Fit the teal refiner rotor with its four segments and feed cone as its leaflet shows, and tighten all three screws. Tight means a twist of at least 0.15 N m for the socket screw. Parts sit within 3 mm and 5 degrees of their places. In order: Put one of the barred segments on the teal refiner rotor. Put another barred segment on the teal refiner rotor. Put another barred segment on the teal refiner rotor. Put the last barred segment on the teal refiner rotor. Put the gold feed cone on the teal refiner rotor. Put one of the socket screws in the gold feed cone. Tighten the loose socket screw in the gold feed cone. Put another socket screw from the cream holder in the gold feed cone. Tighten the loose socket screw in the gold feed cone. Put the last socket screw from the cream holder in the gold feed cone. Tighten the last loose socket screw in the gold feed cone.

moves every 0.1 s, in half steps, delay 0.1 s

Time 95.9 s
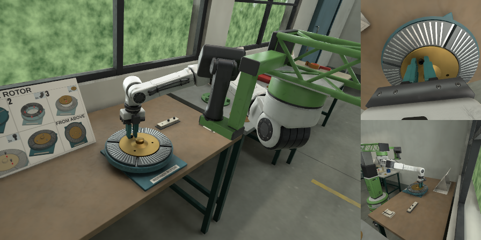C530 R466658480500600500573500568019e549575485

R500500500500390500500
R501498502500398500500e500502500
R501500502500436500500
R500500500500484500500
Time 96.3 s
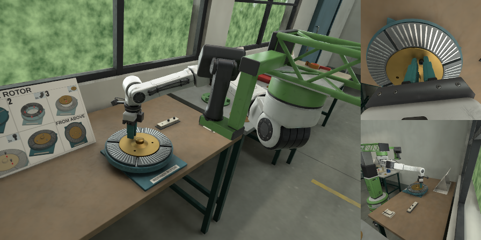C530 R466658480500600500506500600012e549575485

R500500500500542500500
R500500500500588500495e497496499
R500500500500608500500
R500500500500610500500e499490498
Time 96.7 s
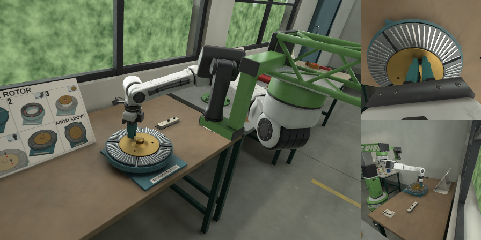C530 R466658480500600500544500590012e549575485

R500500500500610500500
R499500498500610500500e499492498
R499500498500610500500
R499500498500610500500e496492498
